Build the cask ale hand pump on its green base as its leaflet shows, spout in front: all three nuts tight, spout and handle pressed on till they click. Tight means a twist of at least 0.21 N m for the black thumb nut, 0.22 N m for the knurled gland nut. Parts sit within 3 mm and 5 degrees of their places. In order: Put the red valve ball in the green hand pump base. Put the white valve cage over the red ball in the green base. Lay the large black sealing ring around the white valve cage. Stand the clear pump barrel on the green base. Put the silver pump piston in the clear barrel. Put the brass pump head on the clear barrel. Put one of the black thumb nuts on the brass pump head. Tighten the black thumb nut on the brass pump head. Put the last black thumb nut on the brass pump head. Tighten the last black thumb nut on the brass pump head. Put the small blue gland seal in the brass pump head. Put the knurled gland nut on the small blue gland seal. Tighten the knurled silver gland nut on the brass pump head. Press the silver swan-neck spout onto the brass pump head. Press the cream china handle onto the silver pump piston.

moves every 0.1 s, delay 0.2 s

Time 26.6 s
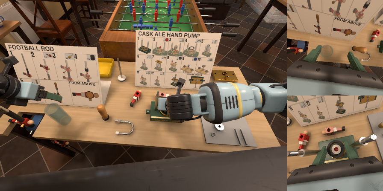C554 R528625332504582557600500494056e602567298 L406602321507591541600495494085e360563234

L491515500504491502500
L496515500502496501500
L499510500
hold
hold
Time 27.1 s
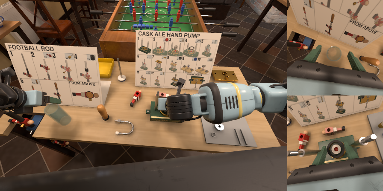C554 R528625332504582557600500494056e602567298 L401610321495588547599500510085e360565232

hold
R500505500
R499510499
R499513499
R499514500e498503499
R500513500
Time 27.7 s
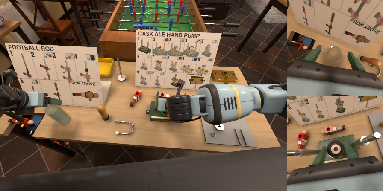C554 R528628331504582557600500494056e601569298 L401610321495588547599500510085e360565232

R501509500
R501506499
hold
hold
hold
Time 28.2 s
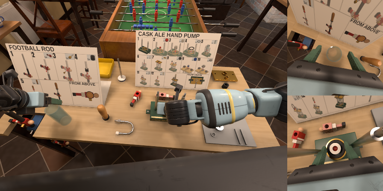C554 R528634331504582557600500494056e601570298 L401611321495588547599500510085e360565232

R500499500500500500514
R500499500500500500506
hold
hold
R500495496 L500504500
R499486489 L501510500
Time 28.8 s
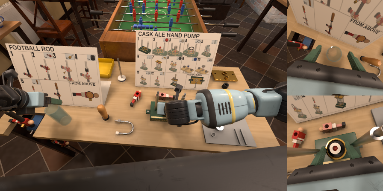C554 R528634331504582557600500494062e601570298 L401611321495588547599500510085e360565232

R498478484 L501515500
R498475482500499500500 L501519501
R499470481e503488504 L501518501
R501462481499498500500e504483505 L500514501
R505455487499497500500e508477503 L499509500500500500481
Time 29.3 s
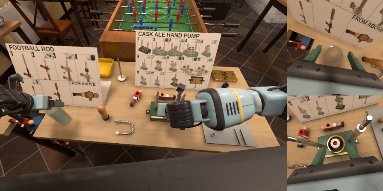C554 R527624324503582557600500495062e602567299 L401618322495588546599500510085e361568232

R510451496499497499500e514472500
R515451507498496499500e520467495 L500500500500500500470
R519454516498495499500e528467489
R524457523498494500500
R526460527498493500500
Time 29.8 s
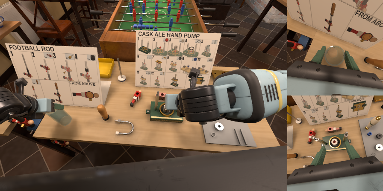C554 R532599322500583556600499502062e611551297 L401621322495588547600500510057e361569232

R529464530498493500500
R530467530499492500500
R532470531499492499503
R533470532499492499500
R534471532499492500496
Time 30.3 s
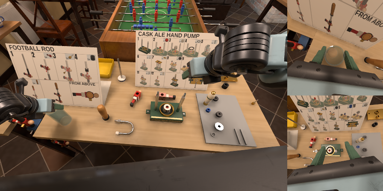C554 R547579337493585552599499515062e625541285 L401621322495588547600500510057e361569232

R535472530499492500500
R537474526499492500500
R540474523499492500500e509490487
R543474519499492500500
R545475515500493500500
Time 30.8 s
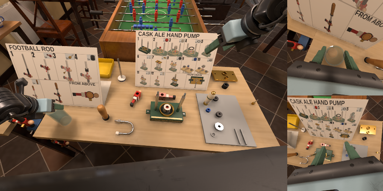C554 R566564353485586548595500530061e631537277 L401621322495588547600500510057e361569232

R546476509500493500500
R547478504500494499500
R542481499500495499500
R533486496500497500500
R521492496
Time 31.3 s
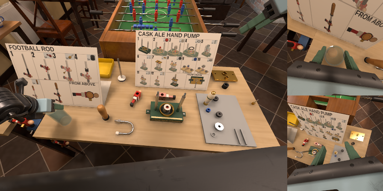C554 R591551358479587545591500542061e636535271 L401621322495588547600500510057e361569232

R509498498
hold
hold
L500492499
L503484497500501500500
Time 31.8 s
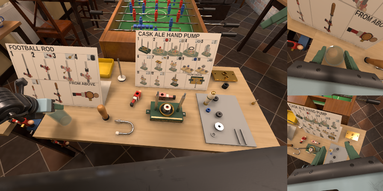C554 R599548357478587545590500544061e637535268 L401621322495588547600500510057e361569232

R500499500500499500500 L512481495500503500500
L525483491499505500500
L537484489499508500500
L546484487498510500500
L551487486498510500500e512513525
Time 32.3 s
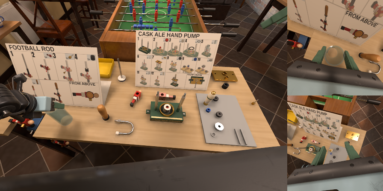C554 R599548357478587545590500544061e637535269 L413611317500589546600500500057e362569234

L553488485499510500500e515514528
L552490485499510500500e519516530
R500500500 L551490487499510500500e523517532
L552491489499510500500e528517536
L554490491499511500500e533515538
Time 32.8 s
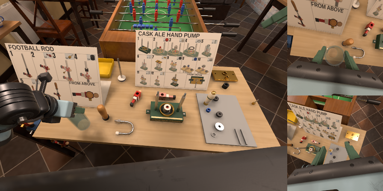C554 R599547357478587545590500544061e637535269 L442605310507590543598501482057e371576249

L554491492499511500500
L554491493499510499500
L554492494500510499500e537498539
L555492495500510499500e535485541
L553493496500510500500e537484537
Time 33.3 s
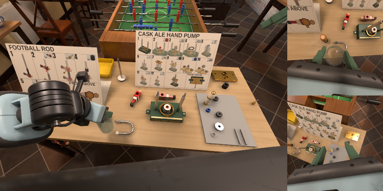C554 R599548357478587545590500544061e637535268 L471600306516590540593500463057e390582270

L553494498500510499500e542491530
L552496501500509499500e543497524
L553496505501509499500
L554495508501509499500
L553495511501509499500
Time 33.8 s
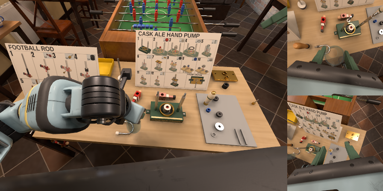C554 R599547357478587545590500544061e637535269 L500598307523590537585500447057e413577287

L550496516501508499500
L547497522501508499500
L541500531502508498500
L534502538502507498500
L522505539501506499500
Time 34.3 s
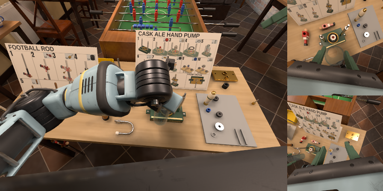C554 R599547357478587545590500544061e637535269 L523597317529589534577500436057e434572293

L513506535501505499500
L504509523501503499500
L500510510
L498508503
L499503501
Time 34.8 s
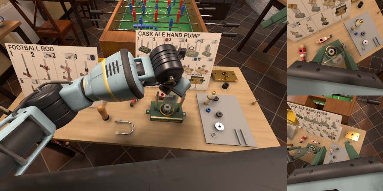C554 R599547357478587545590500544061e637535268 L530601331532589533572500430057e440571293

hold
hold
L500503501
L500507502
L500512502
L500514501
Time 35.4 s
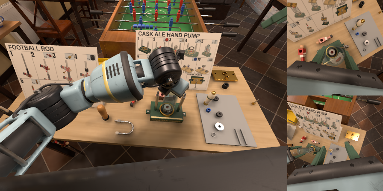C554 R599547357478587545590500544061e637535269 L530603332532589533572500431057e440572293

L500516501
L500516501
L500513500
L500509500
hold
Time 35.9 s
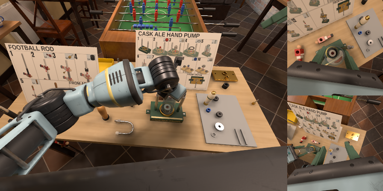C554 R599547357478587545590500544061e637535269 L530611332532589533572500431057e440575291

hold
L500501500
L500501500500500500514
L500501500500500500509
hold
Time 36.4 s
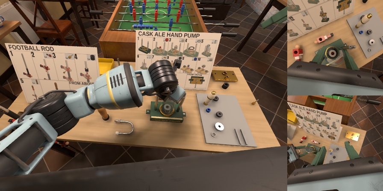C554 R599547357478587545590500544061e637535269 L530612332532588533572500431066e440576291

hold
L499498499
L496490496
L493481493
L492479492
L494482494
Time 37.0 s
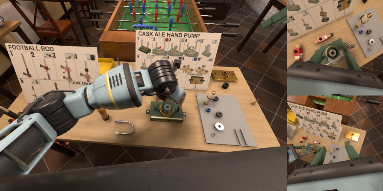C554 R599547357478587545590500544061e637535268 L529609331533588534572500431066e438575292

L496483501500497501500
L496484511500493501500
L491483523501488502500
L483480534501484502500
L473481540502482502500
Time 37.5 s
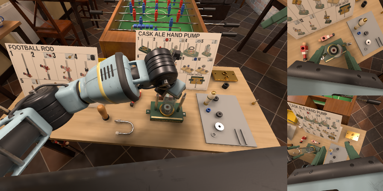C554 R599547357478587545590500544061e637535269 L525599334528589537579502438066e438570294

L465484542503482501491
L460489541503483501500
L458494539503483501488
L457498539504483500500
L457500539505484500490
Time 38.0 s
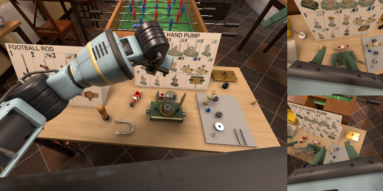C554 R599547357478587545590500544061e637535268 L509592353513588546593505464050e433563296

L456503537505484500500
L457504536506484499500
L457506535507484499500
L458507535507483499500
L460509534508483498500
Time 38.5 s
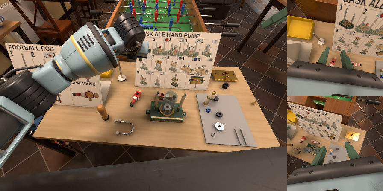C554 R599547357478587545590500544061e637535268 L485592374498583556600506494037e427562295

L464511532509484498503
L471511526508486498500e500496501
L481509519506490498500e501491502
R500500500 L490510511504494499496e501493502
L497513504502497500500
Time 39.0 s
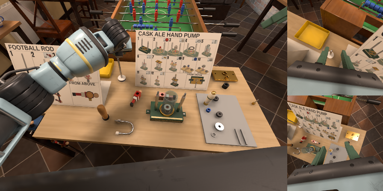C554 R599548357478587545590500544061e637535268 L466598390483575564597501524040e426561296

L500509501
L500503500
hold
hold
hold
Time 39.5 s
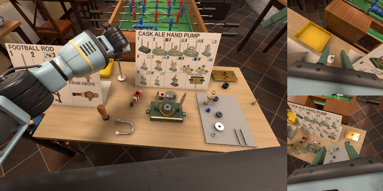C554 R599547357478587545590500544061e637535269 L464602392481573566596500528036e427561296

hold
L500507500
L501514500
L501519499
L500518499e500504498
L499515499e499500500
L499510500e500498500
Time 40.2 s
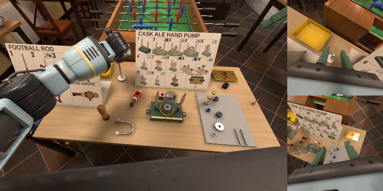C554 R599548357478587545590500544061e637535269 L464610392481573566596500528036e428564295

hold
hold
hold
L500500500500500500482
L500500500
hold
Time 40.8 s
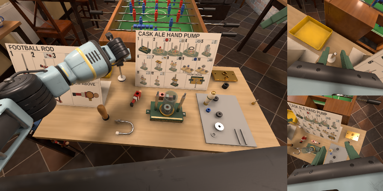C554 R599548357478587545590500544061e637535269 L464612392481573566596500528036e428564295

hold
L500500500500500500482
hold
hold
hold
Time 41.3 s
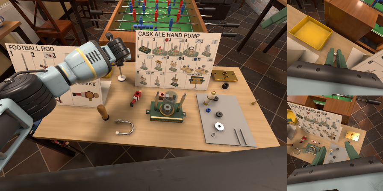C554 R599548357478587545590500544061e637535269 L464612392481573566596500528009e428564295

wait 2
L501492499500501500500
L502483497499502500500
L508476490497506500500
L516474482496511500500
L522471474495515500500
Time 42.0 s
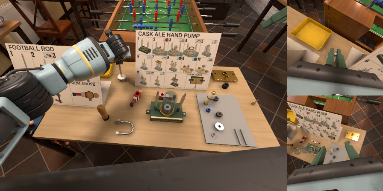C554 R599548357478587545590500544061e637535268 L466606390484575565597501523009e425561295

L528467468494517500500
L530464466495518500500
L531464466496518500500
L531465467497517500500
L533465467497516500500
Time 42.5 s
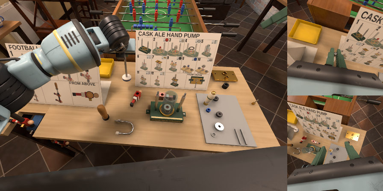C554 R599548357478587545590500544061e637535269 L480588374503580560600502493009e417554295

L535466466498517499500
L537467466499517498500
L537469466499517498500
L539470466500518499500
L540475466501518498500
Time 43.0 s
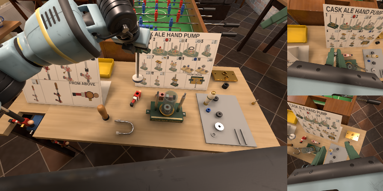C554 R599548357478587545590500544061e637535269 L501569354524581553592499460009e418546296

L541478467502519498500
L542485468502519497500
L541493470503519497500
L537504474504518496500e510506501
L530513479505517496500
